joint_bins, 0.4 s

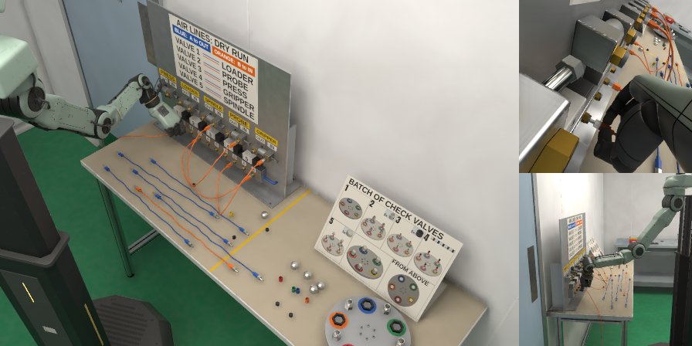R joints 2 36 50 -35 -93 121, 693 -147 64, 20 -5 -98, -47 -88 -5, 0, tips 23 42 129, 25 67 131, 8 55 76, -14 52 68. Torso joints 792. Base. Camera -844 -903 1464, 69 18 -70, 25 -97 0

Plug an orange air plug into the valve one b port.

128 128 128 128 128 128 0 128 128 128 128 128 128 128 128 128 128 128 128 128 128 128 128
